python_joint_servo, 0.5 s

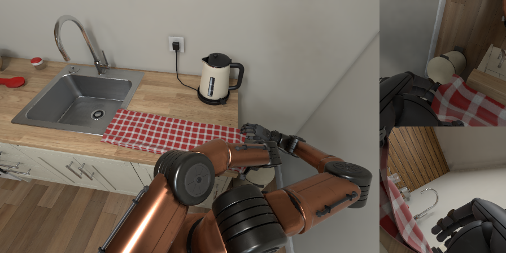R joints -68 -80 -120 73 19 74 -142, 288 -526 19, 76 34 -55, 41 41 82, 34, tips 13 2 104, 17 48 105, 4 47 106, -11 48 102. L joints -62 93 33 62 -74 51 -32, 191 -413 16, 73 9 -68, 54 54 64, 40, tips 13 -17 105, 17 -85 106, 3 -54 105, -10 -58 102. Torso joints 216. Head -36 52. Camera 41 -44 688, 50 -36 -79, -59 -81 0
right.servo_j([-1.192, -1.400, -2.098, 1.276, 0.328, 1.297, -2.470])
right.gripper.move(0.034)
right.move_thumb(0.013, 0.002, 0.104)
right.move_index(0.017, 0.048, 0.105)
right.move_middle(0.004, 0.047, 0.106)
right.move_ring(-0.011, 0.048, 0.102)
left.servo_j([-1.085, 1.624, 0.579, 1.088, -1.292, 0.887, -0.563])
left.gripper.move(0.040)
left.move_thumb(0.013, -0.017, 0.105)
left.move_index(0.017, -0.085, 0.106)
left.move_middle(0.003, -0.054, 0.105)
left.move_ring(-0.010, -0.058, 0.102)
torso.move(0.216)
head.move(-0.626, 0.910)

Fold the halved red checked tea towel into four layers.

right.servo_j([-1.194, -1.401, -2.098, 1.271, 0.328, 1.300, -2.469])
right.gripper.move(0.024)
right.move_thumb(0.012, 0.001, 0.104)
right.move_index(0.018, 0.039, 0.104)
right.move_middle(0.004, 0.038, 0.105)
right.move_ring(-0.011, 0.039, 0.103)
left.servo_j([-1.090, 1.627, 0.580, 1.080, -1.289, 0.890, -0.565])
left.gripper.move(0.028)
left.move_thumb(0.013, -0.025, 0.105)
left.move_index(0.017, -0.088, 0.104)
left.move_middle(0.003, -0.045, 0.105)
left.move_ring(-0.010, -0.047, 0.102)
